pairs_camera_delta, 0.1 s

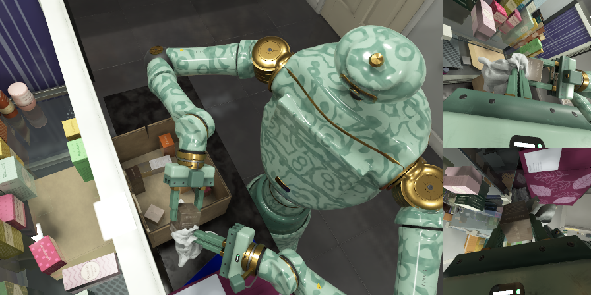R -87 160 760, -12 99 10, 85 5 53, 49. L -52 208 742, -90 -24 37, 19 -97 -17, 3. Base. Camera 1171, 11 -49 -86

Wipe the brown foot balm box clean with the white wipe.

R: position x=+2 y=+0 z=+0 rotation rx=+0.4 ry=-5.8 rz=-0.8 grip=-11 | L: position x=-14 y=-4 z=-4 rotation rx=+0.0 ry=-0.1 rz=+0.1 grip=+3 | base forward=+0 left=+0 turn_left=+0.0
